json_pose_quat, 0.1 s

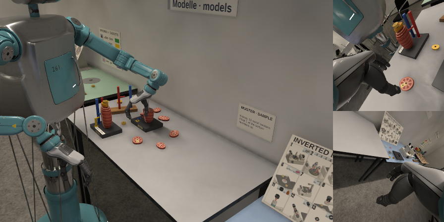R 367 -370 151, 1 0 -100, 100 0 1, 65, tips 15 7 125, 21 87 126, 4 87 125. L 391 176 146, -1 0 -100, 88 48 -1, 67, tips 15 -6 125, 21 -88 125, 4 -88 126. Base. Camera 851 -1048 750, -22 89 -41, 97 25 0
{"right": {"position": [0.367, -0.370, 0.151], "rotation": [0.004, 0.706, 0.708, 0.005], "gripper": 0.065, "thumb": [0.015, 0.007, 0.125], "index": [0.021, 0.087, 0.126], "middle": [0.004, 0.087, 0.125]}, "left": {"position": [0.391, 0.176, 0.146], "rotation": [0.004, -0.508, -0.861, 0.003], "gripper": 0.067, "thumb": [0.015, -0.006, 0.125], "index": [0.021, -0.088, 0.125], "middle": [0.004, -0.088, 0.126]}, "base": [0.000, 0.000, 0.000]}

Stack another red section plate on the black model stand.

{"left": {"position": [0.387, 0.169, 0.099], "rotation": [0.004, -0.534, -0.845, 0.003], "thumb": [0.015, -0.005, 0.125], "index": [0.021, -0.087, 0.125]}}
